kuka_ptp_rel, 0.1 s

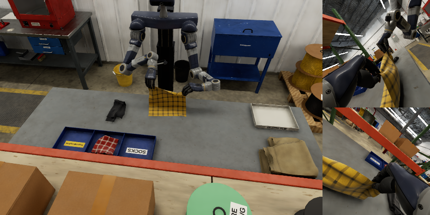R joints 20 43 -70 116 -3 -95 58, 485 -26 174, 31 5 -95, 95 0 31, 0, tips 14 40 125, 21 51 126, 3 48 126, -13 47 122, -28 49 110. L joints 37 32 -8 71 90 -106 -79, 487 211 144, 17 -70 -70, -16 68 -72, 0, tips 16 -43 122, 21 -57 125, 4 -57 124, -13 -53 122, -27 -54 110. Torso joints 591. Base. Camera 1714 217 1183, -71 -11 -70, -13 99 -2

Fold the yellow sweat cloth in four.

R: PTP_REL {A1 0.96, A2 -1.57, A3 -1.63, A4 0.92, A5 -1.56, A6 0.12, A7 0.22}
R: GRIP(0.3)
L: PTP_REL {A1 0.45, A2 -1.35, A3 0.17, A4 0.67, A5 -0.04, A6 -0.38, A7 -0.47}
